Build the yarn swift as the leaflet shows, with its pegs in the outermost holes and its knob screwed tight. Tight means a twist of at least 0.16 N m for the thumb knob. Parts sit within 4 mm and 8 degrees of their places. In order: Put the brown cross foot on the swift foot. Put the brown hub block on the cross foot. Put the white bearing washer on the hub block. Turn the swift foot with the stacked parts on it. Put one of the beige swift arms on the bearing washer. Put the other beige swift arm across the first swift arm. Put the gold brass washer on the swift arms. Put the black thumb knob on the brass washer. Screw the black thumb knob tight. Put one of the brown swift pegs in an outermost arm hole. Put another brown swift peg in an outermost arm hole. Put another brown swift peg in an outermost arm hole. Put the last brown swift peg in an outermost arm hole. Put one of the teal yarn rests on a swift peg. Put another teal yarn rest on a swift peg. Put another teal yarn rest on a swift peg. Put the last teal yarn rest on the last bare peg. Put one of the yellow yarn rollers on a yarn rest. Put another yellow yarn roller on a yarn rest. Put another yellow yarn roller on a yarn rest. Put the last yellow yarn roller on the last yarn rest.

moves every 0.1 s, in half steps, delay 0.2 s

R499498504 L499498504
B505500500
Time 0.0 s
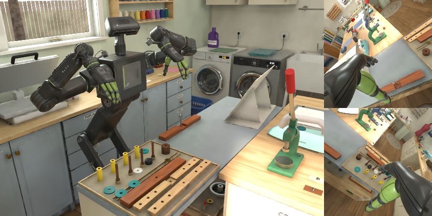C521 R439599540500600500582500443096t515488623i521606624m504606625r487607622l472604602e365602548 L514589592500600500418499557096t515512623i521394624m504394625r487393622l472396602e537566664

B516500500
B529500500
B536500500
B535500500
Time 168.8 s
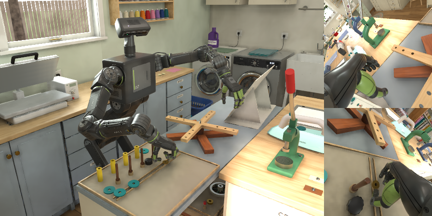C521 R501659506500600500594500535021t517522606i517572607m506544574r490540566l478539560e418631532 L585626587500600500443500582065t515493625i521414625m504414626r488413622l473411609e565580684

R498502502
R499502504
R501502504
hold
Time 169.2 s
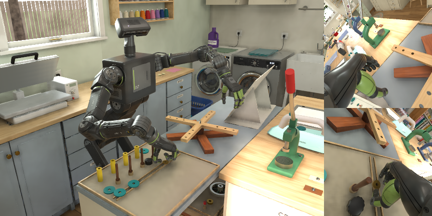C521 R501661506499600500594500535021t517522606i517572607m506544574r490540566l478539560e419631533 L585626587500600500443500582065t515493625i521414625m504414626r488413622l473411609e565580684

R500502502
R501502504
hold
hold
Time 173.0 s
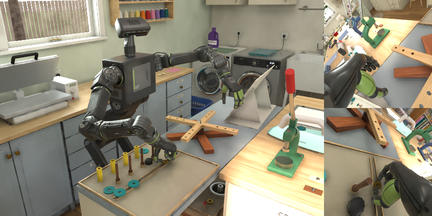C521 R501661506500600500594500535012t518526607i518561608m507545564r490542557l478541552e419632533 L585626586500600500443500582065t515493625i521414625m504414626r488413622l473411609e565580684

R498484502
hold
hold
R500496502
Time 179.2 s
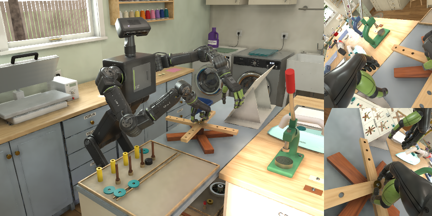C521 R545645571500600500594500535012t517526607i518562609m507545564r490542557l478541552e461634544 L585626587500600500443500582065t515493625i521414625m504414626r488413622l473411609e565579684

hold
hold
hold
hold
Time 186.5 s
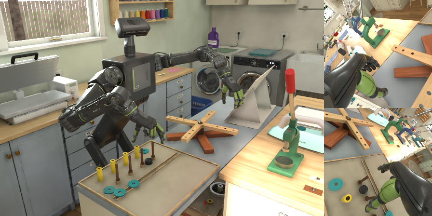C521 R483635508500600500600500497096t515487623i524606624m506606626r490541566l479539560e398621533 L585626587500600500443500582065t515493625i521414625m504414626r488413622l473411609e565580684

R499508504i500489500m500488501
R499508504i500487500m500488500
R500508502t500502498i500489500m500488500
R500508502t500509500i500495500m500495500
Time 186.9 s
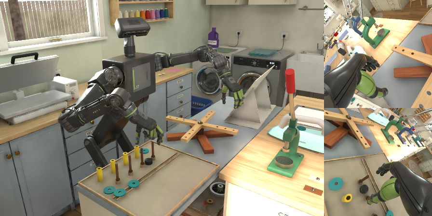C521 R483637508500600500600500497070t515504626i524588625m506591626r490541566l479539560e398621533 L585626587500600500443500582065t515493625i521414625m504414626r488413622l473411609e565580684

R498510502t500511500i500497500m500495500
R498508502t500501500m500499500
R501508504t500499500i500499500m500498500
R501508504t500504500m500498500
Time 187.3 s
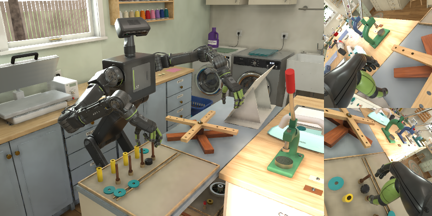C521 R483639508500600500600500497052t515511625i524578625m506580626r490541566l479539560e397622534 L585626587500600500443500582065t515493625i521414625m504414626r488413622l473411609e565580684

R498508502t500505500
R498508502t500505500
R498508502t500503500i500498500m500497500r500500499
R499508504t500501500i500501500m500499500
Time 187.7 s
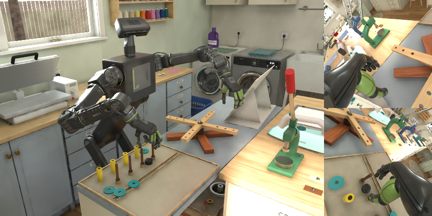C521 R483641508500600500600500497049t515513625i524577625m506578625r490541566l479539560e397623534 L585626587500600500443500582065t515493625i521414625m504414626r488413622l473411609e565580684

R499508504t500501500i500501500
R498508502i500501500m500501500
R498508502
R498508502
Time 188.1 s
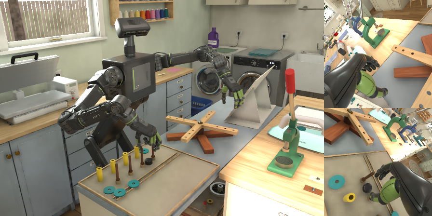C521 R483644508500600500600500497045t515516625i524577625m506576625r490541566l479539560e396624535 L585626587500600500443500582065t515493625i521414625m504414626r488413622l473411609e565580684

R501508504500500500500
R500508502
R498510502
R498510502
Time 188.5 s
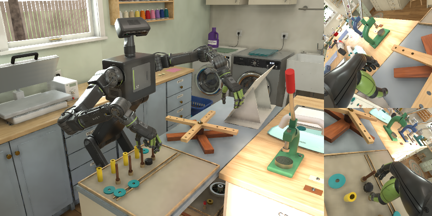C521 R483646508500600500600500497045t515517625i524577625m506577625r490541566l479539560e396625536 L585626587500600500443500582065t515493625i521414625m504414626r488413622l473411609e565580684

R499510504
R499508504
R498508502
R500508502
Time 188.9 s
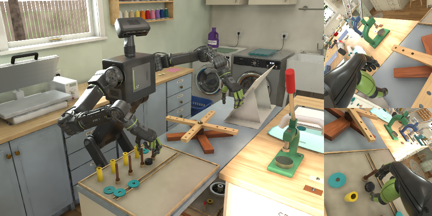C521 R482649508500600500600500497045t515517625i524577625m506577625r490541566l479539560e395626536 L585626587500600500443500582065t515493625i521414625m504414626r488413622l473411609e565580684

R501508504
R499508504
R499508504
R498508502
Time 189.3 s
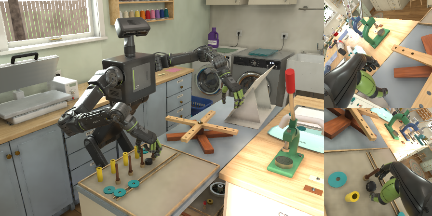C521 R483652508500600500600500497045t515517625i524577625m506577625r490541566l479539560e395627537 L585626587500600500443500582065t515493625i521414625m504414626r488413622l473411609e565580684

R500508502
R500508502
R498508502
R498508502
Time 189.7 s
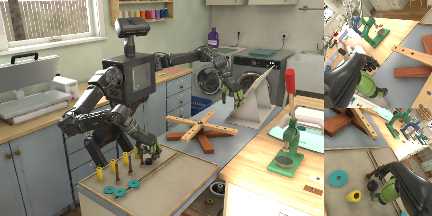C521 R483654508500600500600500497045t515517625i524577625m506577625r490541566l479539560e395628538 L585626587500600500443500582065t515493625i521414625m504414626r488413622l473411609e565580684

R500508502
R501510504
R499508504
R498506502
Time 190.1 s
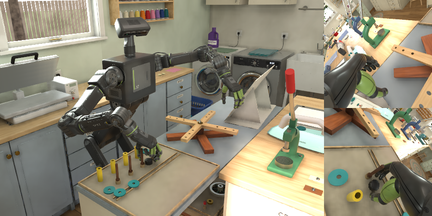C521 R483656508500600500600500497045t515517625i524577625m506577625r490541566l479539560e395629538 L585626587500600500443500582065t515493625i521414625m504414626r488413622l473411609e565580684

R500504502
R500502502
hold
hold
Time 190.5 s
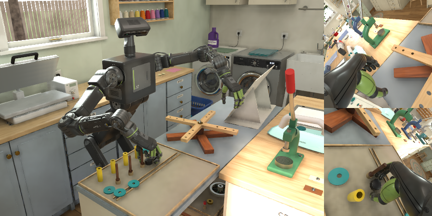C521 R483659508500600500600500497045t515517625i524577625m506577625r490541566l479539560e394630539 L585626587500600500443500582065t515493625i521414625m504414626r488413622l473411609e565580684

Rt500505500i500495500m500495500
hold
Rt500505500i500495500m500495500
Rt500505500i500495500m500495500
Rt499505500i500495500m500495500
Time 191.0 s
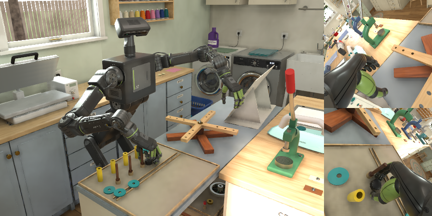C521 R483659508500600500600500497038t515520625i524573625m506573625r490541566l479539560e394630539 L585626587500600500443500582065t515493625i521414625m504414626r488413622l473411609e565580684

Rt499505500i500495500m500495500
Rt500501500i500499500m500494500
Rt501506499i500498500m500498499l500500499
Rt501512497i499496499m500496498r500500498l500500498
